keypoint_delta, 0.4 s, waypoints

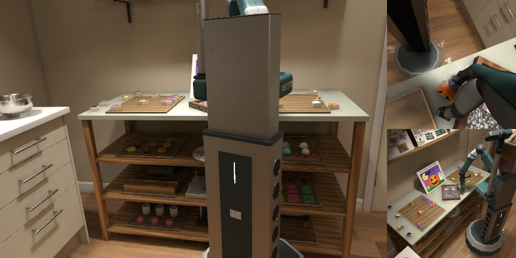R 223 337 1493, 60 80 7, -77 60 -22, 56, tips 15 12 125, 21 83 126, 4 82 126. Base. Camera 402, -2 31 95, 100 6 0

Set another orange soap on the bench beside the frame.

R616496538490505417502497499t500503500i500499500m500498500 B500500500
